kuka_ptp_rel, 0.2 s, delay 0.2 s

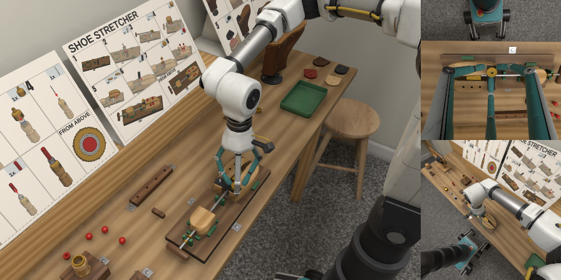R joints 81 31 -105 108 -101 71 -157, 372 -19 71, -6 6 -100, 56 83 2, 31, tips 0 -22 199, 19 11 199, -19 11 199. Torso joints 423. Base. Camera 125 551 835, 36 -62 -69, -87 -50 0

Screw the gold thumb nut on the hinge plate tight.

PTP_REL {A1 0.43, A2 -1.24, A3 -0.32, A4 0.11, A5 -0.73, A6 1.20, A7 0.92}
GRIP(31.0)
